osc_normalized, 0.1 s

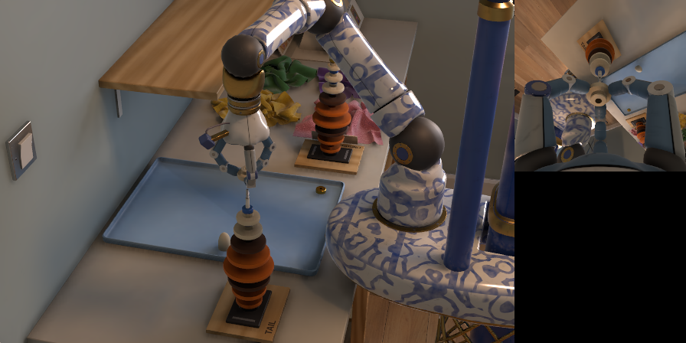R 343 258 340, -1 -1 -100, 50 -87 0, 29, tips 0 -25 132, 18 11 130, -19 11 130. Base. Camera -99 1492 1184, 27 -80 -54, -95 -32 -1

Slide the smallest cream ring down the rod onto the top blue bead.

[-0.002, -0.003, -0.006, 0.000, 0.000, 0.000, 0.79, 0.000, 0.000, 0.000, 0.000, 0.000, 0.000, 0.000, 0.000, 0.000, 0.000, 0.000, 0.000]
